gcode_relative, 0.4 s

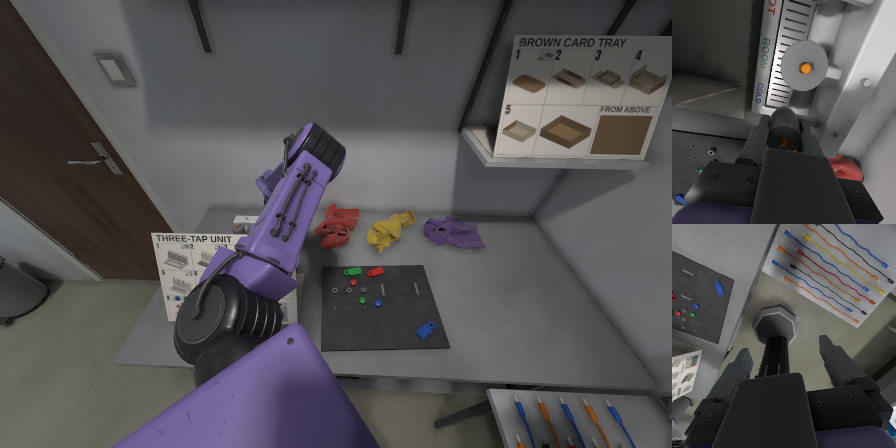R 392 -162 492, 0 0 -100, 0 -100 0, 94. L 300 662 139, 0 0 -100, 60 80 0, 40. Base. Head 53 45. Camera 99 65 783, 42 56 -71, 80 -60 0

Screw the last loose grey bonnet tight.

T2 G91 G1 X0.0 Y0.1 Z-0.4 A0.0 B0.0 C-47.3 S34.2
